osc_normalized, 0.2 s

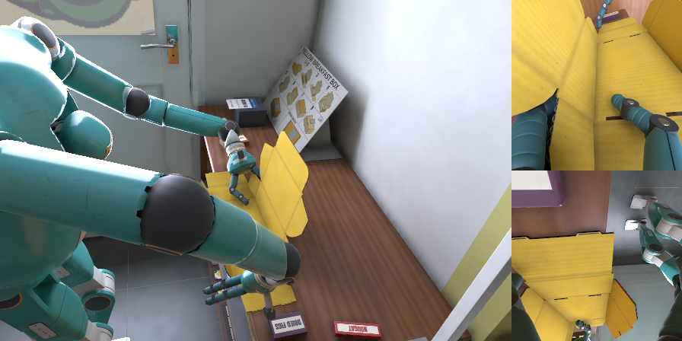R 470 -218 775, -10 40 -91, -99 -8 7, 126, tips 0 -99 129, 12 99 131, -12 100 130. L 551 86 784, 19 -87 -45, -95 -5 -30, 38, tips 0 28 145, 12 -28 147, -12 -27 146. Base. Camera 302 -723 1533, 23 76 -61, 97 -23 8

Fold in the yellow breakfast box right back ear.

[0.116, 0.049, 0.130, -0.161, 0.255, -0.115, -1.00, 0.000, -0.006, -0.006, 0.000, 0.000, 0.000, 0.000, 0.000, 0.000, 0.000, -0.002, 0.032, 0.000, 0.000, 0.000, 0.26, 0.000, 0.000, 0.000, 0.000, 0.000, 0.000, 0.000, 0.000, 0.000, 0.000, 0.000, 0.000]
